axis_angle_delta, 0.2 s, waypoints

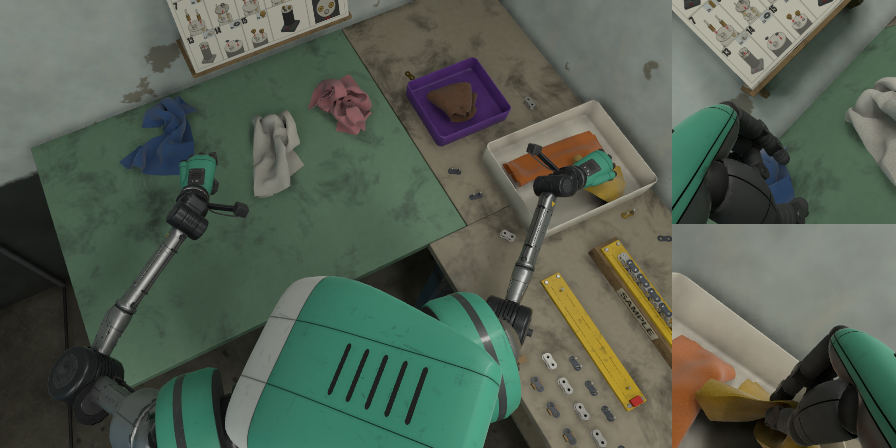R 388 -767 897, 11 -50 -86, 17 -84 51, 0, tips 14 36 126, 17 52 126, 6 45 66, -10 42 59, -22 41 53. L 601 126 977, 40 -10 -91, -88 23 -42, 20, tips 15 -23 124, 15 -71 125, 6 -43 74, -10 -40 66, -21 -39 60. Base. Camera -34 20 2042, 37 -11 -92, -29 -96 0

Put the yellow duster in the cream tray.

right position: -0.2 1.3 -1.1; rotation: -0.94 0.28 -0.18 0.4; gripper: 0.0; thumb: 0.1 1.2 -0.3; index: 0.1 -0.8 -0.2; middle: 0.0 0.0 0.0; ring: 0.0 0.0 -0.1; little: 0.1 0.0 -0.1
left position: 0.0 0.0 0.0; gripper: 2.0; thumb: 0.0 -0.1 0.0; index: 0.0 0.1 0.0; middle: 0.0 0.0 0.0; ring: 0.0 0.0 0.0; little: 0.0 0.0 0.0
base: 0.0 0.0 0.0
